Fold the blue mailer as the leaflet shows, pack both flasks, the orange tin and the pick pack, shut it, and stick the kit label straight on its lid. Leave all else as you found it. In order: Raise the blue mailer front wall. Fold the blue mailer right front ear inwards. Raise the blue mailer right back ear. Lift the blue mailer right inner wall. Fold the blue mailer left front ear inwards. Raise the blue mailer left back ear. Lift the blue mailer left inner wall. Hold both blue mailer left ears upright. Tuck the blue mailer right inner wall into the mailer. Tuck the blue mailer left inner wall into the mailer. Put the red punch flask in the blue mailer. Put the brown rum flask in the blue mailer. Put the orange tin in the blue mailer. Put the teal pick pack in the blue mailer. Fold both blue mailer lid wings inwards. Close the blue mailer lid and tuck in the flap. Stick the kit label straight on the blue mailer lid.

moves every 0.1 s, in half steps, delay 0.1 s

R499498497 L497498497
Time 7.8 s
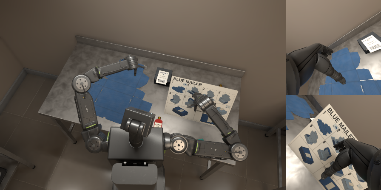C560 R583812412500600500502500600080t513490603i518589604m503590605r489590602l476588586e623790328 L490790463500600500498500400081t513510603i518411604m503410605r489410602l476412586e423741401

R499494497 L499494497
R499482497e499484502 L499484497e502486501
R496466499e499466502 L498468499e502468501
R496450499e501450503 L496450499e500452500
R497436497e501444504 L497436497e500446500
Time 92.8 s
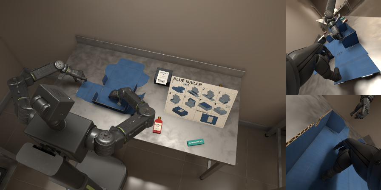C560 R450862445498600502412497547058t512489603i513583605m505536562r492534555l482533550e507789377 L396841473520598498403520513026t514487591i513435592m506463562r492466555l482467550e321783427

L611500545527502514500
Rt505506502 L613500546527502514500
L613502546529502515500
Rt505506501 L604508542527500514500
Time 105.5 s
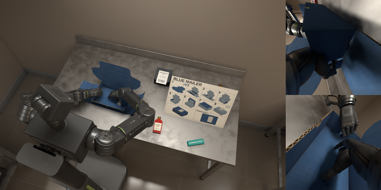C560 R450862444499600501411498545058t512490602i513584605m505536562r492534555l482533550e507789378 L421857461511562577401497517000t508472593i517462589m505462553r491464547l481464542e325806414

hold
hold
hold
hold
hold
Ri498492501
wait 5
Ri498491501
hold
hold
hold
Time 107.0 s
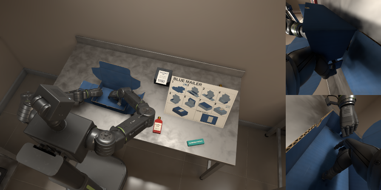C560 R450862444499600501411498545058t512489602i513585605m505536562r492534555l482533550e507789378 L421857461511563577401497517000t508472593i517462589m505462553r491464547l481464542e325806414

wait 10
L498522489505500493500
L500520494500500494500
hold
L499516496
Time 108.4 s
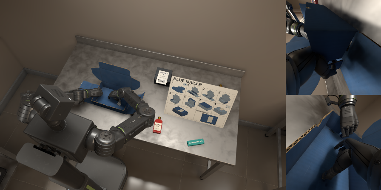C560 R450862444499600501411498545058t512489602i513585605m505536562r492534555l482533550e507789378 L422858461511567574401498516000t508472593i517462589m505462553r491464547l481464542e326805415

hold
Ri498491502
hold
hold
hold
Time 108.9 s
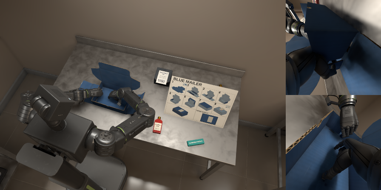C560 R450862444499600501411498545058t512490602i513584605m505536562r492534555l482533550e507789378 L422858461512566574401499516000t508472593i517462589m505462553r491464547l481464542e326805415

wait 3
R503500497
R501468496497504497500e516470502
R501420496497506497500e532442501
R499374496t500499501i501500500e540420500
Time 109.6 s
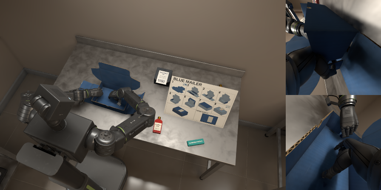C560 R450860444500600500411500546051t515493603i511577606m505536562r492534555l482533550e509785378 L422858461512566574401499516000t508472592i517462588m505462553r491464547l481464542e326805414

R502352490498506499500t498497501i502510498
R510348489499506502500t497497500i501512497
R542368477505504510500t498498500i501508498
R579396465510504521500
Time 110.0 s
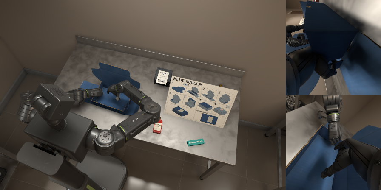C560 R451836442500600500413500549058t513490604i512587604m505536562r492534555l482533550e518772375 L422858460512566574401499516000t508472592i517462588m505462553r491464547l481464542e326806414

R615438453516502531500
R637472446520502539500i500501500e563522357
R647494441523502542500e546534355
R652502440525502543500e530534366
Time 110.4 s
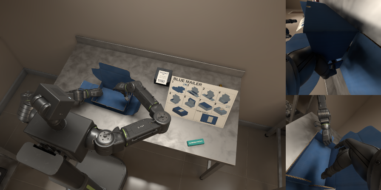C560 R469825435482598510416479549060t513490603i513589604m505536562r492534555l482533550e529774352 L422858460512566574401499517000t508472592i517462588m505462553r491464547l481464542e325806414

R651504442527504542500e516532387
R651508442526504539500
R647522443522508534500
R636538443516512525500e488544445
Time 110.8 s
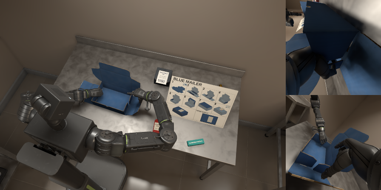C560 R494825426460588524425453546060t513490603i513589604m505536562r492534555l482533550e531779335 L422858460512566575401499517000t508472592i517462588m505462553r491464547l481464542e325806414

R611548451512516515500e483550458
R585548461506516507500e482546468
R552534474e487530483
R524518487
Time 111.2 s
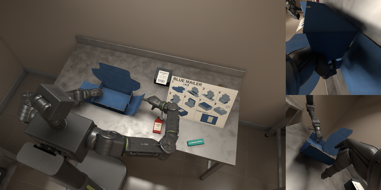C560 R513832419454582533434443549060t513490603i513589604m505536562r492534555l482533550e529786329 L422858460512566575401499517000t508472592i517462588m505462553r491464547l481464542e325806414

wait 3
R498500499
hold
R496500499
hold
hold
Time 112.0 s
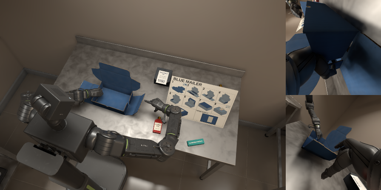C560 R514834418455583534434444549060t513490603i513589604m505536562r492534555l482533550e528787328 L422858460512566575401499517000t508472592i517462588m505462553r491464547l481464542e326806414

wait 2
Ri501500500m500500503r500499501
R497498501i502500500m499504519r500498510l501498505
Ri504500500m498524537r499507532l500499521
Ri504501500m499544536r496537545l497519538
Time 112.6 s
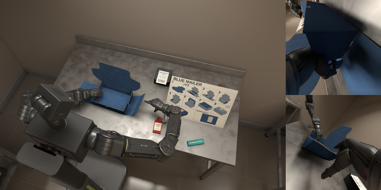C560 R514834418455583534434444549061t513490603i515587605m504541584r491532570l483530558e529787328 L422858460512566574401499517000t508472592i517462588m505462553r491464547l481464542e326806414

Rm499543521r498557533l492549532
Rm500528506r499543513l493549514
Rm500515500r500521500l497530498
Rr500508498l501512496
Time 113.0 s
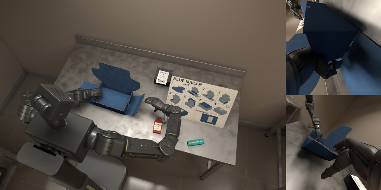C560 R514834418455583534434444549080t513490603i518588605m504586606r489585603l476580590e529787328 L422858460512566574401499517000t508472592i517462588m505462553r491464547l481464542e326806414

Rl501507497
Rl500505497
R498500499t500504501i500499500m500499500r500499500l500499501
R496510499t500509501i500495501m500495500r500495500l500498501
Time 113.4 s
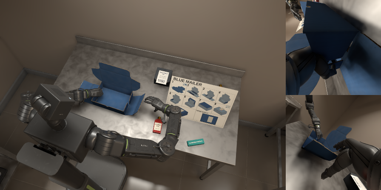C560 R514834418455583534434444549080t513490603i518587605m503589605r489589602l477586587e529787328 L422858460512566574401499517000t508472592i517462588m505462553r491464547l481464542e326806414

R496524499m500495500r500495500
R494544500t500505500m500495500r500495500l500499501
R491560501i500502499m500495500r500495500
R484568503i500503498m500495500l500498501
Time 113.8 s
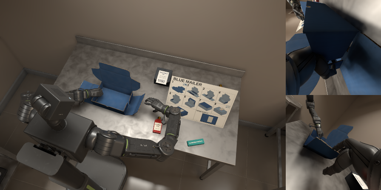C560 R514840418455582534434443549069t513499604i517579607m504583605r489582602l477584588e527790330 L422858460512566574401499517000t508472592i517462588m505462553r491464547l481464542e326806414

R475568506500496500500i500503498l500497502
R460550515500492500500i500503498
R444526524500486500500t500504500i500506498
R436498530500484500500t500500501i501508498l500501499e492508533
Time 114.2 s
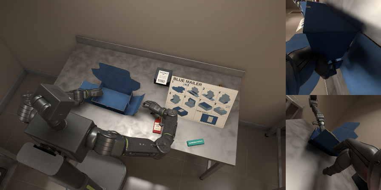C560 R508849420453582532432443547067t513500604i517579607m504580605r489580602l477581589e523796335 L422858460512566574401499517000t508472592i517462588m505462553r491464547l481464542e326806414

R431480530500482500500t500499500i501503498l500501500e497498531
R433468531500482500500
R436462530500482500500i500498499l500499500
R438460531500484500500i500501500
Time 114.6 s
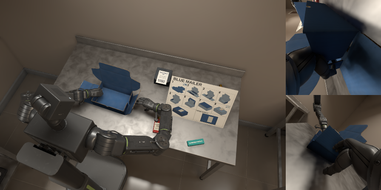C560 R497845425450582527428443539068t513499604i518581605m504579605r489580602l477581589e523796340 L422858460512566574401499517000t508472592i517462588m505462553r491464547l481464542e326805414

R435462532500482500500i500498500
R431474532500482500500
R428488533500482500500
R429508532500486500500l500501500e479512546
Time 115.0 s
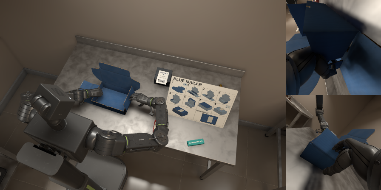C560 R486841430447582521424443531067t513499604i518577606m504579605r489580602l477580589e521796346 L422858460512566574401499517000t508472592i517462588m505462553r491464547l481464542e326805414

R430522528
R441530521i500502499
R453532517
R469526510i500501500m500503500
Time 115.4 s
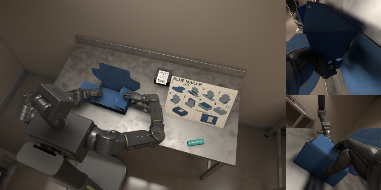C560 R476845434446582519423443529067t513499604i518579605m504579605r489580602l476581589e517799352 L422858460512566574401499517000t508472592i517462588m505462553r491464547l481464542e326806414

Rm500502501
hold
hold
hold
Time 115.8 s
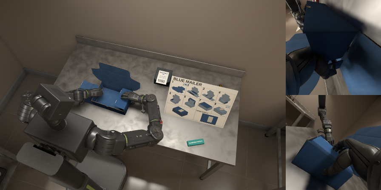C560 R474846434446582519423443529069t513499604i518580605m503581605r489580602l476581589e516800353 L422858460512566574401499517000t508472592i517462588m505462553r491464547l481464542e326806414

R490504503498498493500t500505500i500499500m500501500r500496500l500489503
R483508506496498488500t500506500m500501500r500495500l500488503
R481514506489498483500t500506500m500500499r500495500l500490502
R484520503483496481500t500506500m500500499r500495500l500494500
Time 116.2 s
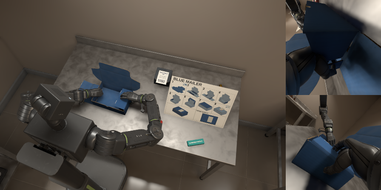C560 R472848435450585517420447529064t513504604i518579605m503582605r489576602l476570592e516800354 L422858460512566574401499517000t508472592i517462588m505462553r491464547l481464542e326806414

R490524498478494477500t500502500i500498500r500499500l500498500
R490528498477492477500t500509501i500494501m500498501r500498500l500508500
R491532497470492478500
R491534495467490479500t501509500i500495500m500497500l501504499
